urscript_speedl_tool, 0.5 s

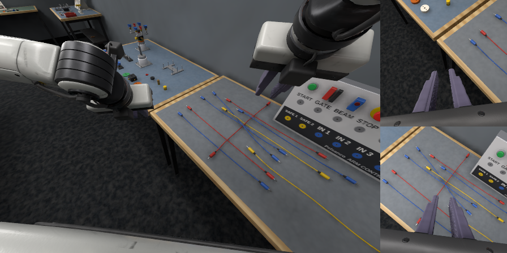R 191 198 286, 19 84 51, 94 0 -34, 24. L -164 312 324, -8 83 55, 99 0 15, 24. Base. Head 6 49. Camera 508, 0 76 65, 100 0 0

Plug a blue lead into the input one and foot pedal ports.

speedl(in_tool([0.000, 0.001, 0.000, 0.00, 0.00, 0.00]), a=5) # right
rq_move(208) # right
speedl(in_tool([0.000, 0.002, 0.000, 0.00, 0.00, 0.00]), a=5) # left
rq_move(208) # left
set_base([0.114, -0.015, -0.555])
set_head([0.00, 0.00])
